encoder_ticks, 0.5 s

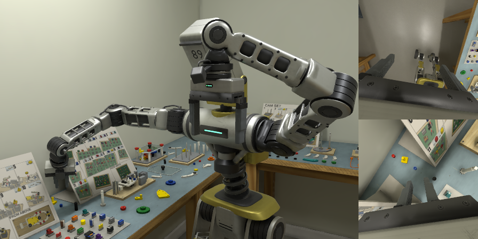R joints 99 74 -115 83 -108 90 131, 384 -574 125, -20 -42 -89, -87 50 -4, 28. L joints 134 44 -97 86 -58 115 -133, 402 236 462, 0 0 -100, 0 -100 0, 110. Torso joints 447. Base. Camera 963 667 629, -71 -68 -19, -69 72 -2
3173,2892,740,2991,816,3074,3538,28,3575,2544,944,3024,1384,3358,540,110,447,0,0,2048

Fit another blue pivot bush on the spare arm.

3131,2940,813,2881,984,3003,3775,28,3575,2544,944,3024,1384,3358,540,110,447,0,0,2048
